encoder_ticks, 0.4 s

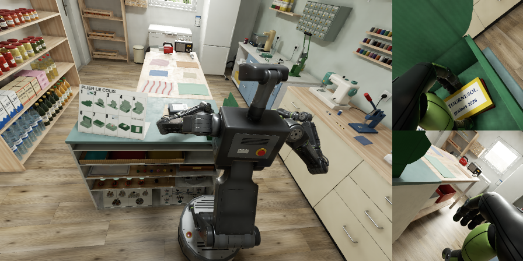R joints -17 47 37 127 83 -65 -21, 391 -343 1013, 36 21 -91, 78 45 42, 47, tips 15 16 125, 21 77 125, 4 78 125, -12 78 121, -28 80 109. L joints 46 37 -58 112 73 -68 -24, 385 39 887, 1 -3 -100, -10 100 -3, 47, tips 15 -15 124, 24 -78 125, 6 -78 125, -11 -43 56, -22 -42 50. Torso joints 439. Base. Camera -618 347 1701, 77 -12 -63, -6 -99 12
1853,2584,2474,3494,2993,1313,1812,47,15,16,125,21,77,125,4,78,125,-12,78,121,-28,80,109,2567,2467,1388,3327,2882,1277,1774,47,15,-15,124,24,-78,125,6,-78,125,-11,-43,56,-22,-42,50,439,0,0,2048

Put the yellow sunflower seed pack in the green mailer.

1853,2584,2474,3494,2993,1313,1812,47,15,16,124,21,77,125,4,77,125,-12,78,121,-28,80,109,2567,2467,1388,3327,2881,1277,1773,64,15,-5,124,24,-87,125,6,-88,125,-11,-43,59,-22,-40,54,439,0,0,2048
